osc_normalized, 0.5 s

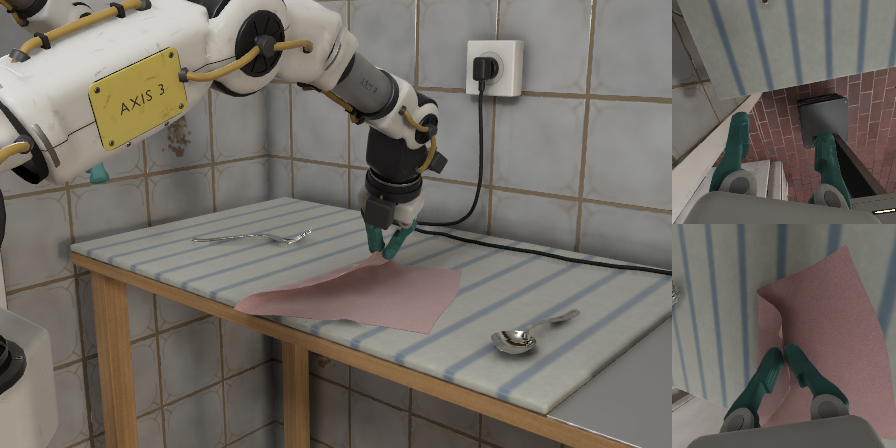R 659 -84 53, 25 33 -91, 29 -92 -26, 2. L 470 284 139, 9 -4 -99, -43 -90 0, 72. Camera -87 -669 320, 72 65 -24, 67 -75 -1

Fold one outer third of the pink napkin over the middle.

[0.167, -0.054, -0.005, -0.049, -0.296, 0.438, 0.95, 0.000, 0.000, 0.000, 0.000, 0.000, 0.000, -1.00]
